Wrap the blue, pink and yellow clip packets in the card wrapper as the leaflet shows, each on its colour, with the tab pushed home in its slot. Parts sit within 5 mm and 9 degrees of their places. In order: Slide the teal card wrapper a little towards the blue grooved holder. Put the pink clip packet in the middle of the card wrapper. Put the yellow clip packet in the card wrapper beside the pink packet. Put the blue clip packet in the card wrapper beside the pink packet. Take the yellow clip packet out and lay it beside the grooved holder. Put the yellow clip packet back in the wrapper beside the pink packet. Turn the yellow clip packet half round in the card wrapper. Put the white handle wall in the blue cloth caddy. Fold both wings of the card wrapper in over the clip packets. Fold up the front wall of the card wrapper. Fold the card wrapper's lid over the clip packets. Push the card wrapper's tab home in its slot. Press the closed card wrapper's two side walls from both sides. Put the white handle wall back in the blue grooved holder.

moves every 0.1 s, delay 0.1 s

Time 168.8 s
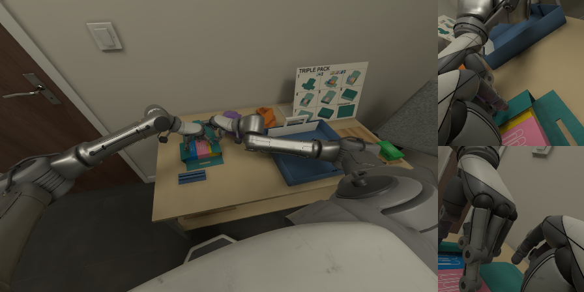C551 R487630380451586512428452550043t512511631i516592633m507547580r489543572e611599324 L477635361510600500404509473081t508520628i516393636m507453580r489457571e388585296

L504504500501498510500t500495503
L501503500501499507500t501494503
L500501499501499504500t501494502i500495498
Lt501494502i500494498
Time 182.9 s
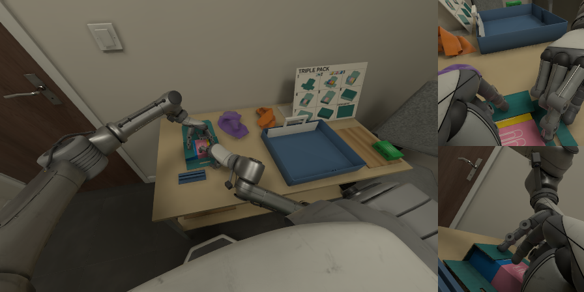C551 R484639351452582531443444560039t513514630i516592633m507547580r489543572e598636280 L478636364510589456404496471070t509508633i517392635m507453580r489457571e407581308

R499492504t499496501
R499489503
R499492501
hold
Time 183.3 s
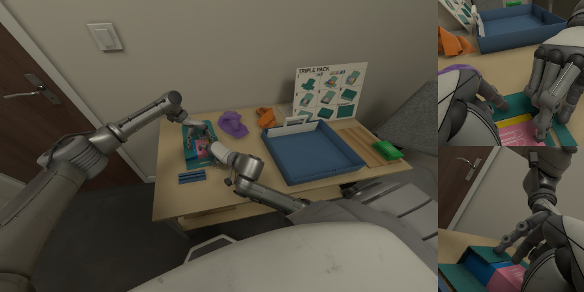C551 R484636353452582531443444560043t512510631i516592633m507547580r489543572e598635283 L478636364510589456404496471070t509508633i517392635m507453580r489457571e407581308

hold
hold
Li499510502
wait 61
R502499494
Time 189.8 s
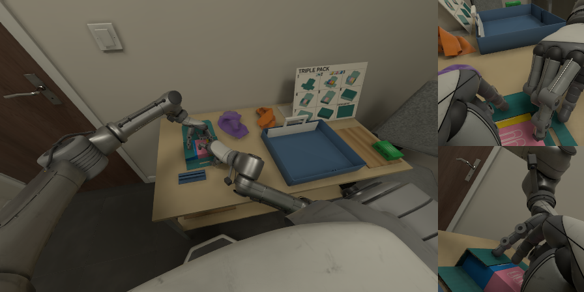C551 R484636353452582531443444560043t512510631i516592633m507547580r489543572e598635283 L478636364510589456404497471070t509508633i516392635m507453580r489457571e407581308

R503499489
R503503489
R502507492
R501506496
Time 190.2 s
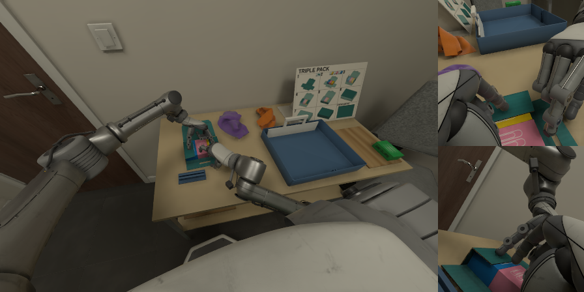C551 R485637349452582532443444560043t512510631i516592633m507547580r489543572e599635279 L478636364510589456404497471070t509508633i516392635m507453580r489457571e407581308

hold
R499500500 Li500510502
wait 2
R499503500
R499506502
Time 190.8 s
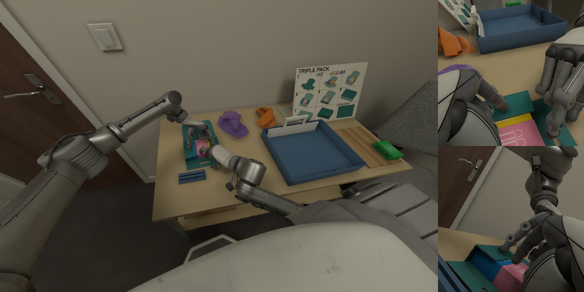C551 R485638348452582531443444560043t512510631i516592633m507547580r489543572e599636278 L478636364510589456404497471070t509508633i517392635m507453580r489457571e407581308

R499504504
R498501506
R498501507
R498501506
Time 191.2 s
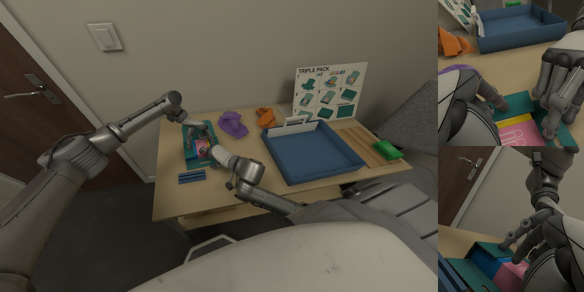C551 R484640351452582531443444560043t512510631i516592633m507547580r489543572e599636280 L478636364510589456404497471070t509508633i517392635m507453580r489457571e407581309

R498501504
hold
hold
R499499504t500501500
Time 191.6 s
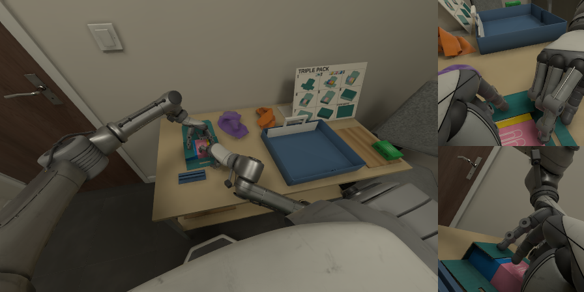C551 R484639351452582531443444561044t512509631i516592633m507547580r489543572e598636281 L478636365510589456404497471070t509508633i516392635m507453580r489457571e407581309

R499496505
R499492506t500502499
R499490506t501504499
R499493505t501505499
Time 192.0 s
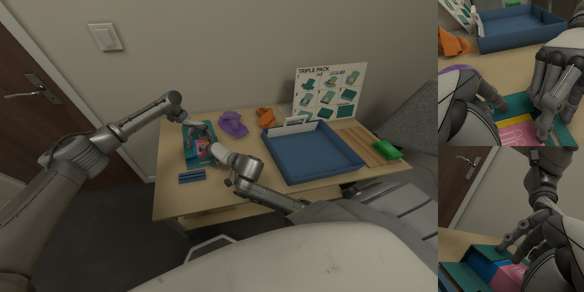C551 R484637352452582531443445561046t512507631i516592633m507547580r489543572e598635283 L478636365510589456404497471069t509508633i516392635m507453580r489457571e407581309

Rt501506499
R500499503
Rt501506499
Rt501506499
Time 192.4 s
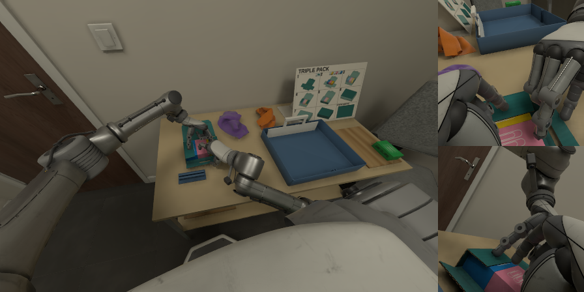C551 R484636353452583531443445561045t512508631i516592633m507547580r489543572e598635284 L478636365510589456404497471069t509508633i516392635m507453580r489457571e407581309

R499499503502498500500
R498494505502496500500t501506499
R497490508502492500500
R495489512502488500500
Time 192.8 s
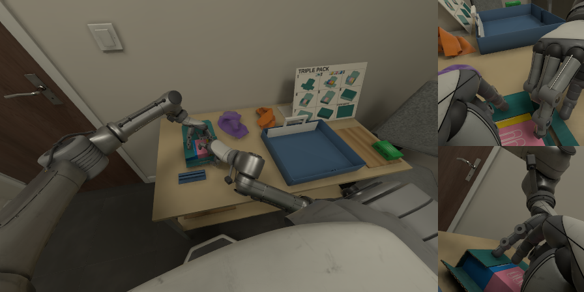C551 R484634354451583528440445558042t512511631i516592633m507547580r489543572e601632289 L478636365510589456404497471069t509508633i516392635m507453580r489457571e407581309

R494491513501486501500
R495496512501487501500
R497498509501490501500
R498499505t500501500
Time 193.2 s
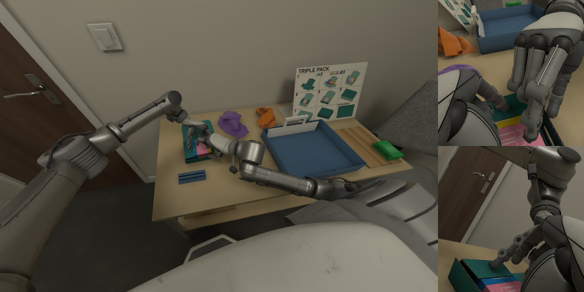C551 R482632357447582521432444547040t513514630i516592633m507547580r489543572e607621303 L478636364510589456404497471069t509508633i517392635m507453580r489457571e407581308

Rt500499500
hold
Rt500499500
Rt500499500
Rt500498500
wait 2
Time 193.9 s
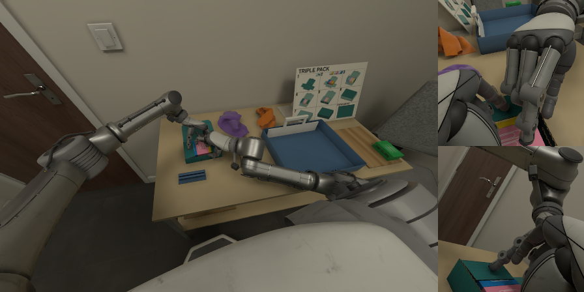C551 R481631358446582520431444545043t512510630i516592633m507547580r489543572e607620304 L478636364510589456404497471069t509508633i517392635m507453580r489457571e407581308

hold
Rt500499501
hold
hold
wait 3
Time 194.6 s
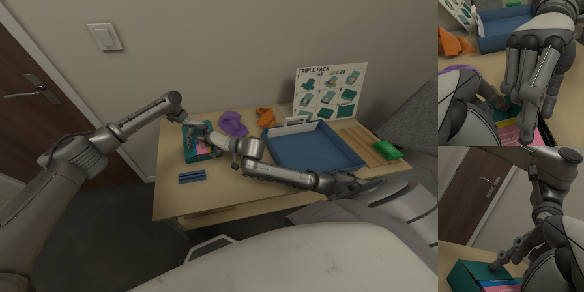C551 R481631358446582520431444545044t512509630i516592633m507547580r489543572e607620304 L478636364510589456404497471069t509508633i517392635m507453580r489457571e407581308

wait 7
Rt500500499
hold
hold
Rt500501500
hold
hold
hold
hold
Rt500501500
Rt500502500
hold
hold
Rt500501500
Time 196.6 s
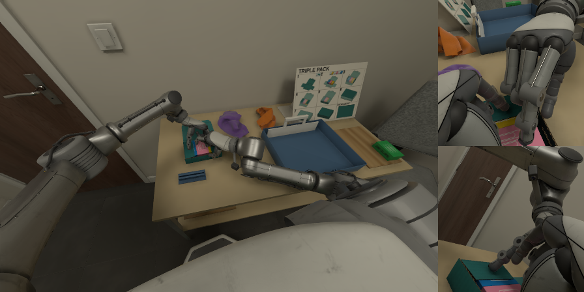C551 R481631358446582520431444545043t512510631i516592633m507547580r489543572e607620304 L478636364510589456404497471069t509508633i517392635m507453580r489457571e407581308

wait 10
R509494494500498500500t500501500i500497498
R521490490500496499500t500499500i500494494
R536490496499495497500t500499500i500492491 L499510496
R547492506497495494500i501491493 L498510496500501501500i499510502
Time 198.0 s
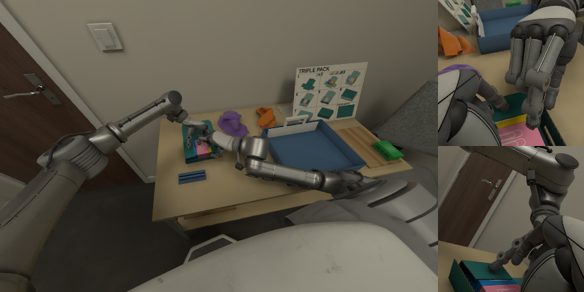C551 R490628356447583517428445543040t512510631i516585627m507547580r489543572e617611305 L478636364510589456404497471069t509508633i517392635m507453580r489457571e407581308

R551494513496495493500t501509498i501496501m500500499r500500499 L498510494507501503500e490501495
R549496519496495492500t500502499i500500499m500501500 L498510492514501505500e479501490
R540498529496496489500t501503496i500499499 L498510491517501505500e476502488
R530500540495498487500t501504493 L498510491518501506500
